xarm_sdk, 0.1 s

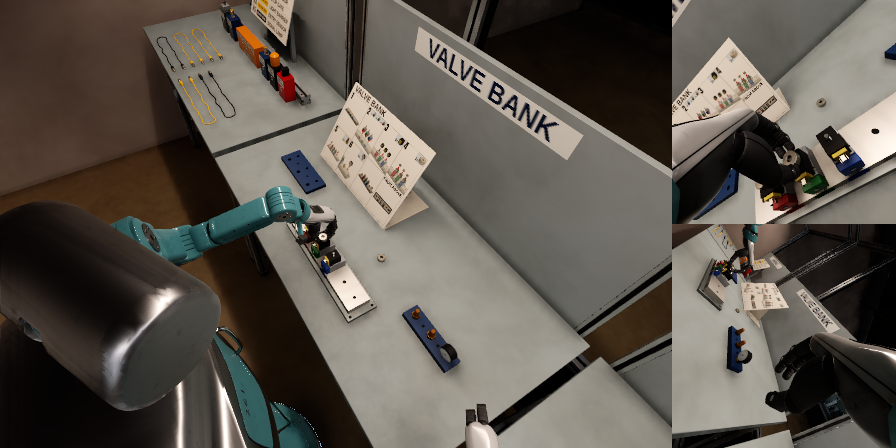R 481 -260 172, 50 19 -85, 45 78 44, 30, tips 15 24 125, 24 69 125, 6 69 125. L 459 333 108, 0 -1 -100, -99 -12 0, 19, tips 14 -29 124, 24 -63 126, 7 -63 125. Base. Camera 182 -229 977, 30 53 -79, 87 -49 0
right.set_servo_cartesian([480.6, -259.8, 172.2, 152.7, 17.9, 141.1])
right.set_gripper_position(264)
right.move_thumb(15.1, 24.2, 124.8)
right.move_index(23.8, 69.1, 125.4)
right.move_middle(6.4, 69.1, 125.3)
left.set_servo_cartesian([458.5, 333.4, 108.1, 179.7, -0.4, -82.9])
left.set_gripper_position(171)
left.move_thumb(14.4, -29.0, 124.4)
left.move_index(24.3, -63.1, 125.6)
left.move_middle(6.6, -63.4, 125.2)
base.move(0.0, 0.0, 0.0)

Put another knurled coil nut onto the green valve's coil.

right.set_servo_cartesian([480.7, -259.9, 172.2, 152.7, 17.9, 141.1])
right.set_gripper_position(266)
right.move_thumb(14.7, 24.0, 124.4)
right.move_index(23.5, 69.4, 125.6)
left.set_servo_cartesian([458.8, 333.0, 108.1, 179.7, 0.1, -67.8])
left.set_gripper_position(30)
left.move_thumb(16.2, -39.1, 121.6)
left.move_index(23.2, -58.2, 123.8)
left.move_middle(6.5, -57.7, 123.4)
